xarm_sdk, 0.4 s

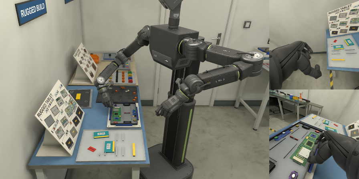R 385 -170 52, -40 24 -89, 46 89 4, 16, tips 14 19 90, 14 60 91, 5 36 62, -8 34 55, -18 33 50. L 399 374 307, 0 -31 -95, -100 0 0, 30, tips 13 -10 91, 13 -69 92, 5 -37 62, -8 -33 56, -18 -32 49. Base. Camera 993 1017 875, -49 -74 -46, -84 54 3
right.set_servo_cartesian([385.2, -169.6, 51.7, 177.7, -27.6, 153.7])
right.set_gripper_position(171)
right.move_thumb(14.2, 19.4, 90.4)
right.move_index(14.0, 60.0, 91.5)
right.move_middle(5.4, 36.4, 62.3)
right.move_ring(-8.2, 33.6, 55.1)
right.move_little(-18.0, 33.2, 49.6)
left.set_servo_cartesian([399.4, 374.3, 306.7, -179.9, -18.0, -90.0])
left.set_gripper_position(314)
left.move_thumb(13.1, -10.4, 90.6)
left.move_index(13.2, -68.8, 91.7)
left.move_middle(5.4, -36.6, 62.2)
left.move_ring(-8.1, -33.4, 55.6)
left.move_little(-18.2, -32.2, 49.5)
base.move(0.0, 0.0, 0.0)

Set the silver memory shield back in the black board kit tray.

right.set_servo_cartesian([378.9, -168.3, 46.1, 178.4, -25.9, 152.6])
right.set_gripper_position(251)
right.move_thumb(13.2, 13.4, 90.4)
right.move_index(13.0, 65.0, 91.5)
right.move_middle(5.5, 36.4, 62.9)
right.move_ring(-8.2, 33.7, 54.9)
right.move_little(-17.9, 33.2, 49.7)
left.set_servo_cartesian([399.6, 374.1, 306.7, -179.9, -18.0, -90.0])
left.set_gripper_position(316)
left.move_thumb(13.8, -10.3, 90.9)
left.move_middle(5.5, -36.9, 61.8)
left.move_little(-18.0, -32.3, 48.8)
base.move(0.1, -0.1, 0.0)
